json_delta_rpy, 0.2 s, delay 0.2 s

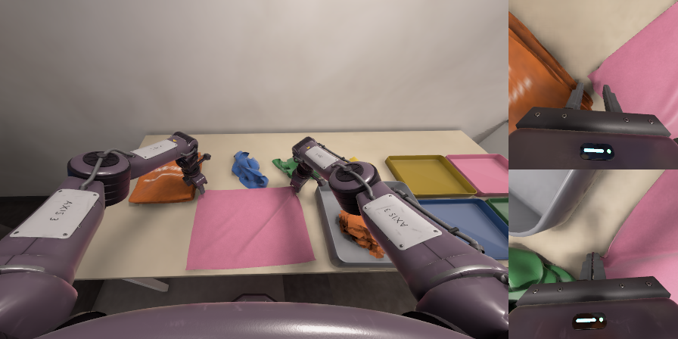R 617 -210 24, 0 0 -100, -73 69 0, 2. L 605 255 50, 0 0 -100, -68 -73 0, 36. Base. Head 0 50. Camera 135 1 757, 64 0 -77, 0 -100 0

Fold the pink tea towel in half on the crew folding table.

{"right": {"grip": 0.00}}
